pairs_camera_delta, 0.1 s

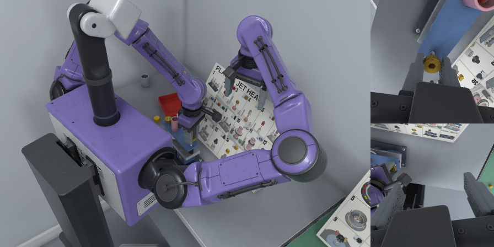R 173 -75 982, 0 72 70, 83 39 -40, 94. L 22 48 1181, 0 72 70, 57 -57 59, 27. Base. Camera 1014, 0 -72 -70

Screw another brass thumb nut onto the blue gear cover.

R: position x=+0 y=+0 z=+0 | L: position x=+1 y=+3 z=+3 grip=-26 | base forward=+0 left=+0 turn_left=+0.0
